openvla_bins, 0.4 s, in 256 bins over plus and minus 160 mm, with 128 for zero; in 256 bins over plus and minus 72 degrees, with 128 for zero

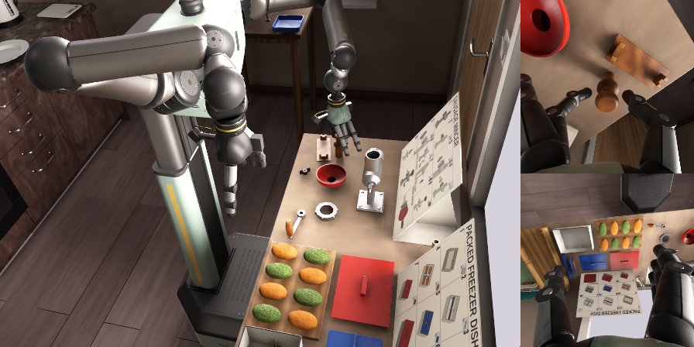R -38 21 995, 11 73 67, 27 -67 69, 126, tips 0 -75 145, 23 74 147, 0 74 147, -23 74 147. L 276 -124 1685, 14 76 64, -36 -56 74, 45, tips 0 32 145, 23 -102 129, 0 -31 146, -23 -102 129. Base. Camera 1154, -11 -73 -67

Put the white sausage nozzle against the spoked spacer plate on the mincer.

128 128 128 128 128 128 255 128 128 128 128 128 128 128 128 128 128 128 128 128 99 104 128 125 126 93 128 128 128 128 128 128 128 128 128 128 128 128 128 128 128
